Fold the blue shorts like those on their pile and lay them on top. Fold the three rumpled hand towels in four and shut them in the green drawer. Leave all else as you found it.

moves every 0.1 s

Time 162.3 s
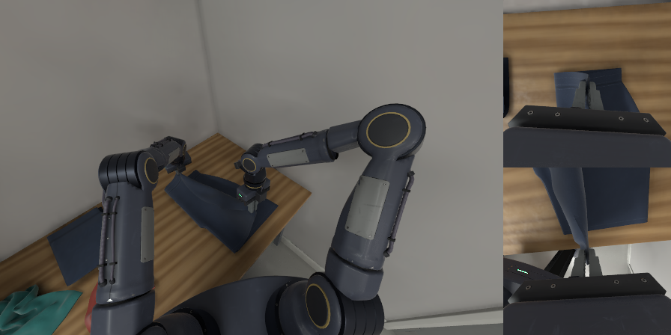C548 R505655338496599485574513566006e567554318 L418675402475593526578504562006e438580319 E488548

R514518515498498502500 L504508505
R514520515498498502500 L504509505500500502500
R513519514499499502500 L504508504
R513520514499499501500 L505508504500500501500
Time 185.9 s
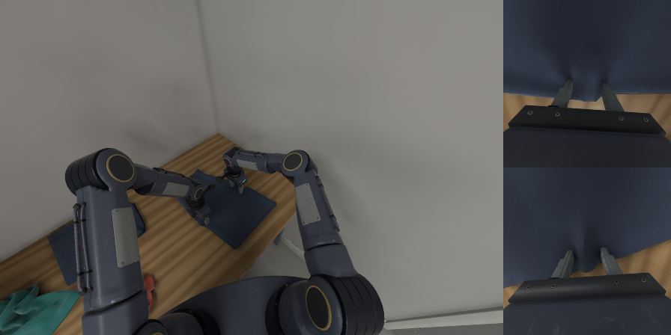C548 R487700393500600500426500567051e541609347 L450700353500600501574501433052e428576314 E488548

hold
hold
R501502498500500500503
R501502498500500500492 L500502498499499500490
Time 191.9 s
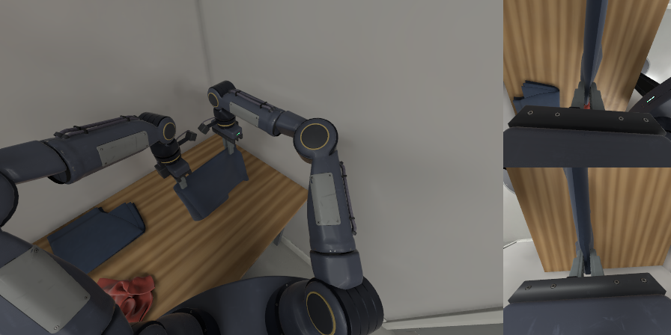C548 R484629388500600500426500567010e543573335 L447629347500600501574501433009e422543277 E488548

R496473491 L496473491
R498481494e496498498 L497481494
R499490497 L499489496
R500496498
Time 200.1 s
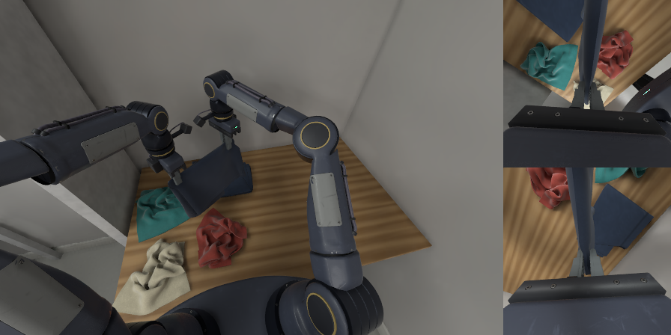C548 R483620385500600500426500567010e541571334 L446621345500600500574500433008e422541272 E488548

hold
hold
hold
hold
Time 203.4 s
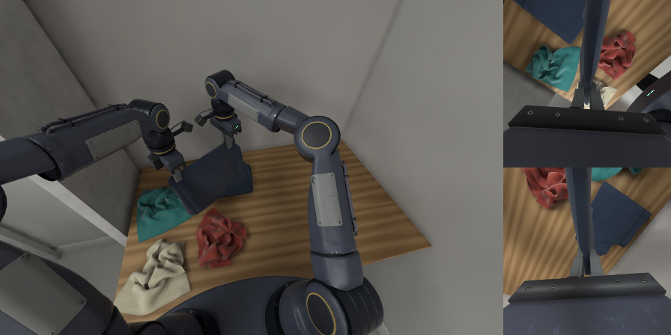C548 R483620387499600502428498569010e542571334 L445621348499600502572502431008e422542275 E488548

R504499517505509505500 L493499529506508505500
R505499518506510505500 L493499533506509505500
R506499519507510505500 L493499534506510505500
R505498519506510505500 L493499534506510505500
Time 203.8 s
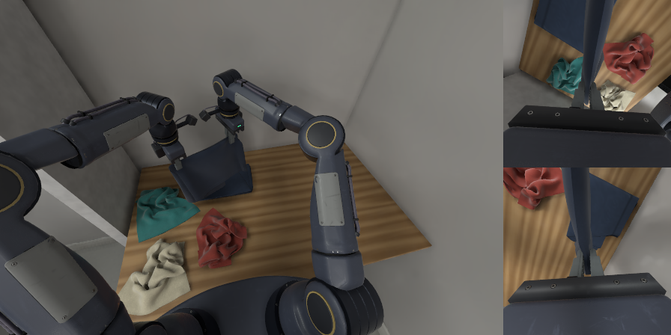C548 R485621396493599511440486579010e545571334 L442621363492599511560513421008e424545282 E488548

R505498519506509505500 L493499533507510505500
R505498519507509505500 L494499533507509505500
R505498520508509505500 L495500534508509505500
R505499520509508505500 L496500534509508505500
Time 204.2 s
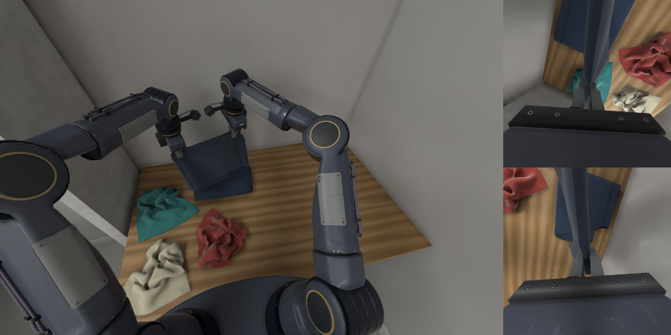C548 R487620403488597521451476584010e547571334 L440621376488597520550523416008e425549290 E488548

R506501520509508504500 L497500534510508505500
R507501520510508504500 L499501534510508505500
R506501521510508505500 L500502534510508505500
R505502521510507505500 L499502534510508504500
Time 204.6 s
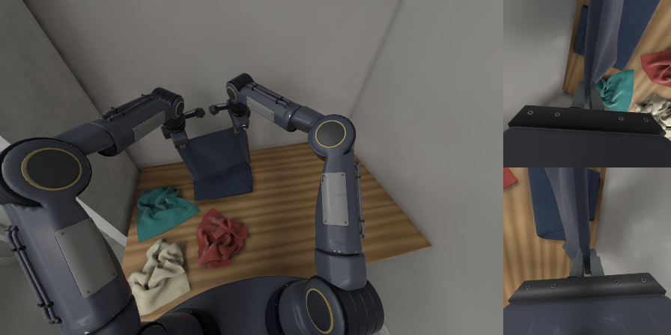C548 R490622413485592537464460584010e551570334 L439622393485592536537539415008e427553296 E488548

R504503521509507504500 L498502534510508504500
R501503521509507504500e501507504 L497502534510507504500
R499503522510507504500 L497503533510506504500
R498504523510505503500 L496504533510505504500
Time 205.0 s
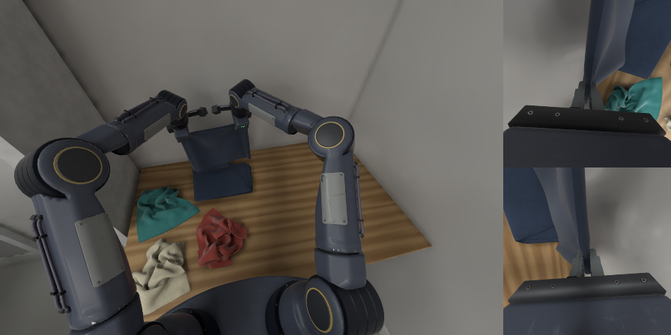C548 R490623422485586548473449582010e551572335 L438624405485587548527550418008e429559302 E488548

R498505523510504503500 L495505533510505503500
R497505524509504503500 L494505533510504503500
R497505525510504503500 L494506533510504503500
R496507526510504502500 L493507532510504503500
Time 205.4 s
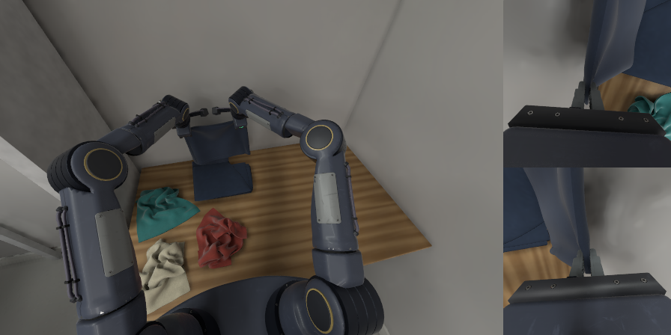C548 R489626432485578560480438576010e548575337 L436626420485579560520562424008e430566308 E488548

R496507525509504502500 L493508530509504502500
R496506521507503502500 L494506525508503502500
R497504515506502502500 L496504517506502502500
R499501507 L498501508504501501500
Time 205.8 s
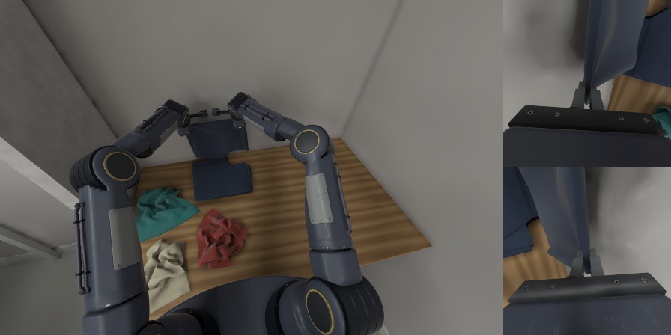C548 R487629442485571569485429569010e544581339 L434630431486571568514570430008e431574313 E488548

hold
hold
hold
hold
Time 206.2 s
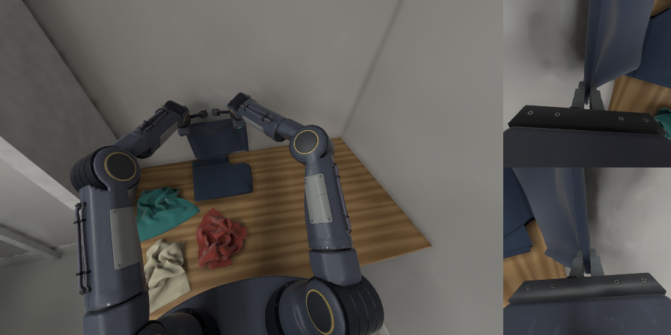C548 R487629442485571569485429569010e543581339 L434630432486571569515570431008e431574314 E488548

hold
hold
R500499498
R499498498
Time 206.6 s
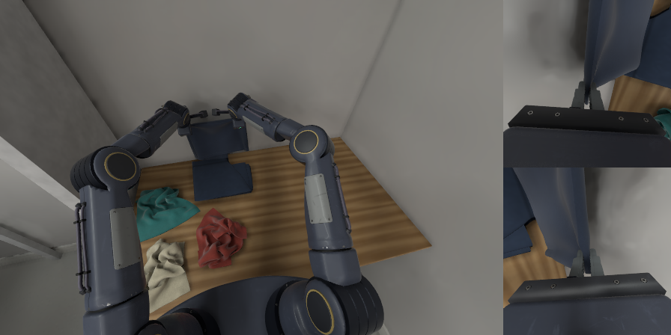C548 R487629442485571569485429569010e543581339 L434630432486571569515570431008e431574314 E488548

hold
hold
R501499498
hold
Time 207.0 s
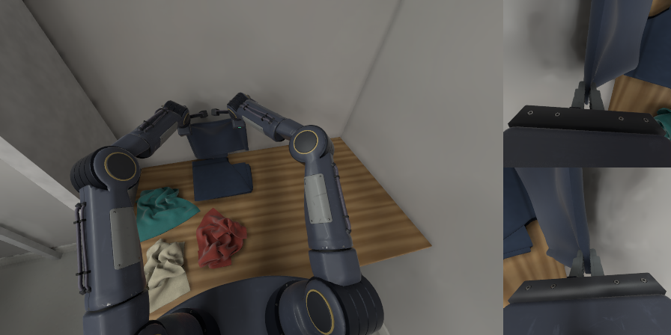C548 R487629442485571569485429569010e543581339 L434630432486571569515570431008e431574314 E488548

hold
hold
hold
hold
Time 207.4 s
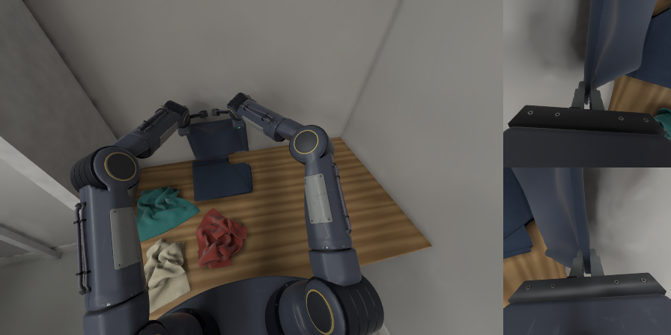C548 R487629442485571569485429569010e543581339 L434630432486571569515570431008e431574314 E488548

hold
hold
hold
hold
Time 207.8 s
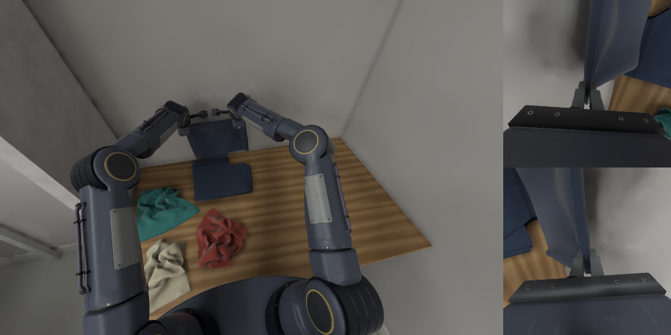C548 R487629442485571569485429569010e543581339 L434630432486571569515570431008e431574314 E488548

hold
hold
hold
hold
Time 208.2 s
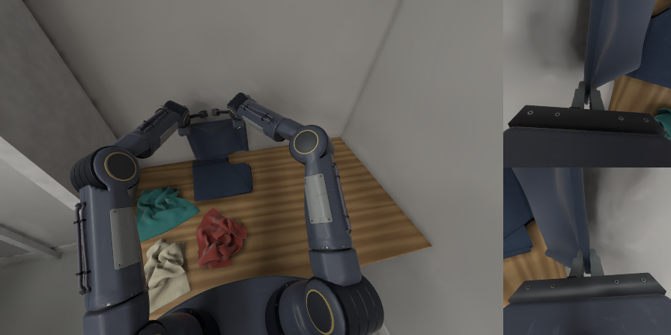C548 R487629442485571569485429569010e543581339 L434630432486571569515570431008e431574314 E488548

hold
hold
hold
hold
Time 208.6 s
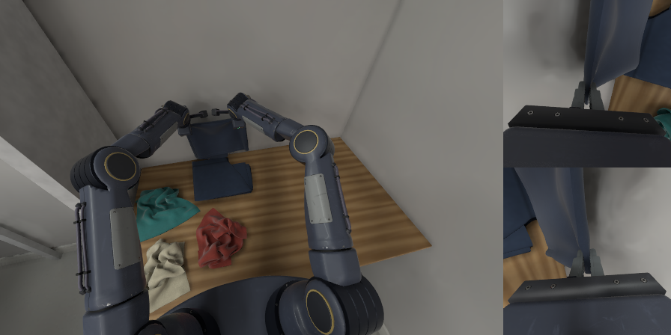C548 R487629442485571569485429569010e543581339 L434630432486571569515570431008e431574314 E488548

hold
hold
hold
hold
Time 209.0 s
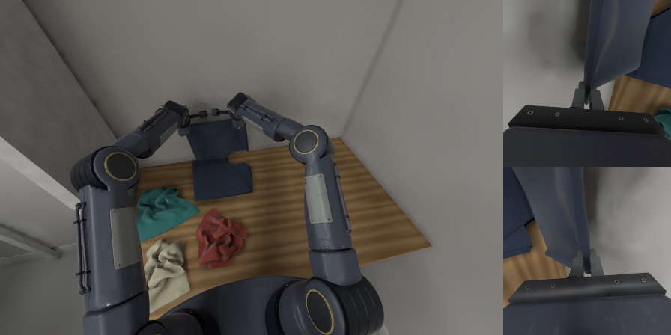C548 R487629442485571569485429569010e543581339 L434630432486571569515570431008e431574314 E488548

hold
hold
hold
hold
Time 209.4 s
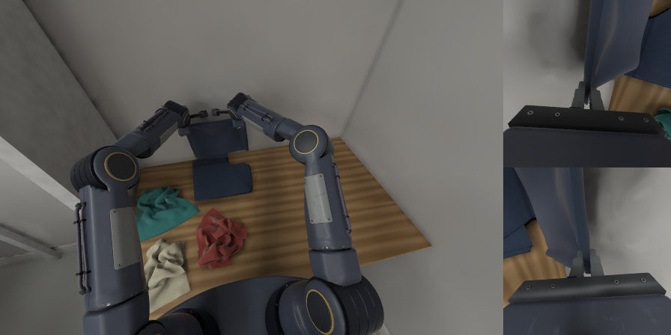C548 R487629442485571569485429569010e543581339 L434630432486571569515570431008e431574314 E488548

hold
hold
hold
R500503500 L500502499
R499508501 L499507501
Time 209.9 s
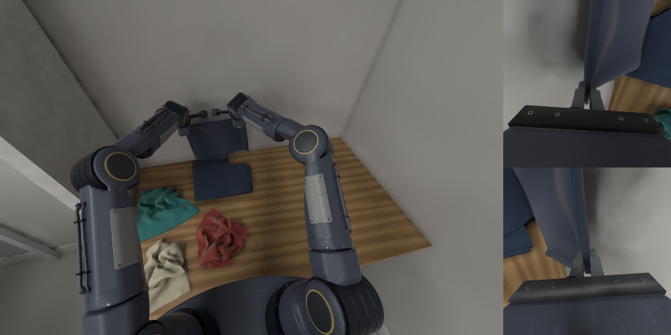C548 R487630442485571569485429569010e543581339 L434630432486571569515570431008e431574314 E488548

R499514502 L499514501
R499517501 L499518501
R501519498 L500519498
R502518494e505506502 L501518494
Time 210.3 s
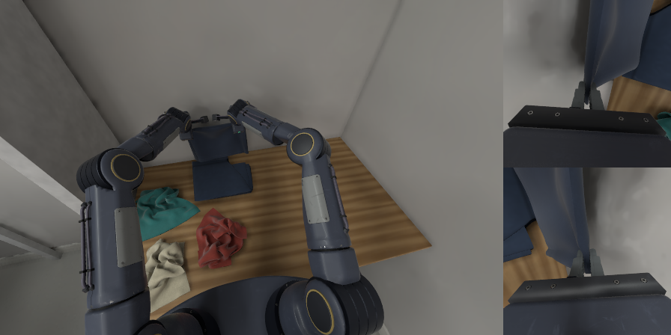C548 R487636443485571569485429569010e542584340 L433637432486571569515570430008e431577315 E488548

R502517490e507503501 L502517490
R503516487e506499500 L502516488
R504514485e506496499 L503514486
R504513483 L504512483
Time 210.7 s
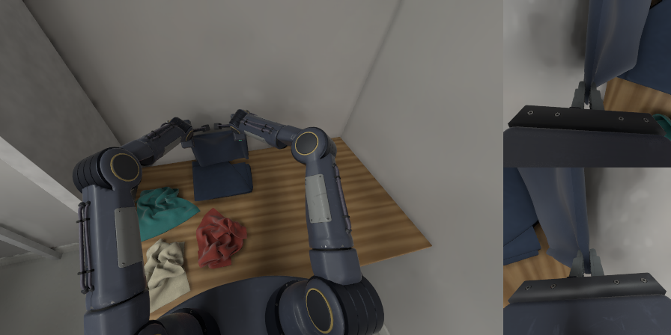C548 R488644439485570569485429569010e546583340 L434645428486571569515571431008e431575314 E488548

R504510481 L504509481
R504507480 L504507480
R504505479 L504505478e503488493
R505504479 L504504478
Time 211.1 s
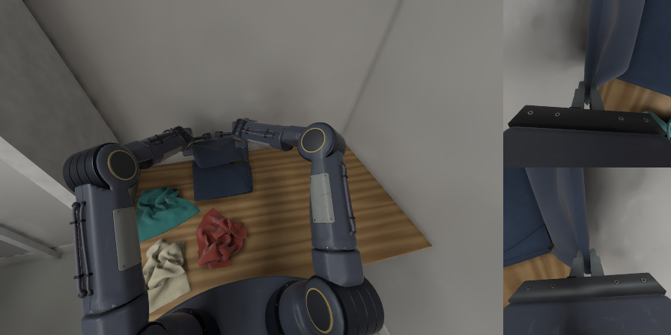C548 R489648431485570569485429569010e548577338 L436648420486571569515571431008e433569311 E488548

R505504479 L505503479
R505504479 L505504479
R504506479 L504505479
R504507479 L504507480
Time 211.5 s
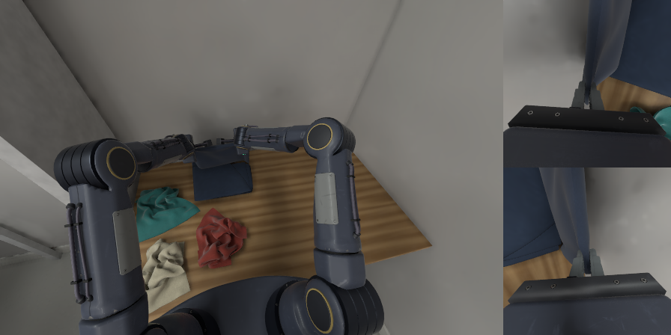C548 R491650424485570569485429569010e550572335 L437650413486571569515571431008e437563308 E488548

R504509480 L504509481
R504509482 L504510482
R504508486 L503508485
R503506489 L503506488
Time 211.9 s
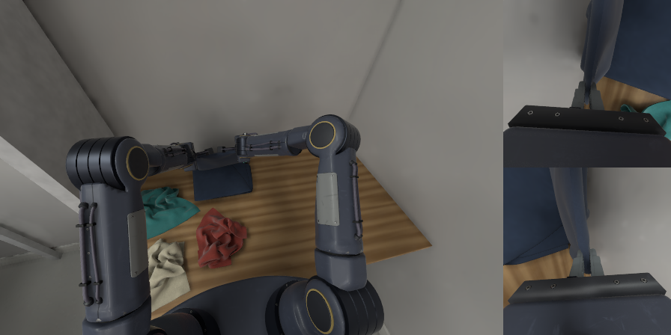C548 R492654416485571569485429569010e550569333 L439654405486571569515571431008e446560306 E488548

R501503493
hold
R500499499
hold
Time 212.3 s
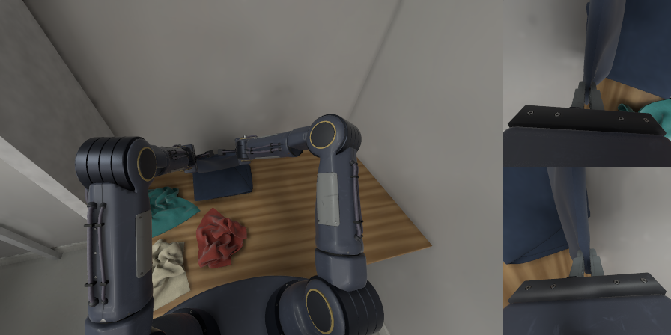C548 R492655414485571569485429569010e550569333 L439655404486571569515570431008e448559306 E488548

L500499498
hold
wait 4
L500499499
hold
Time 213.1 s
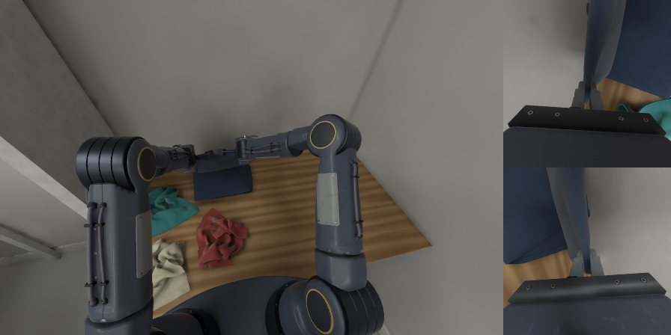C548 R493655415485571569485429569010e550569333 L439655404486571569515570431008e449559306 E488548

R500501497e502503503 L501502497
R501504493 L501505493
R502507489 L502509489
R503510487 L502510486
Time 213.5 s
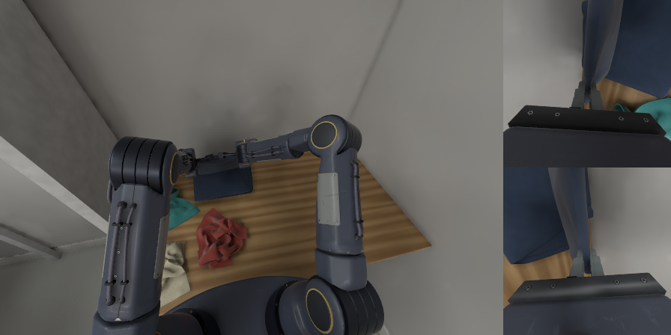C548 R493658412485571569485429569010e551569333 L440659401486571569515570430008e459561306 E488548

R503512486 L503510485
R503514485 L502511485
R502515484 L501514485
R502515485 L502515486
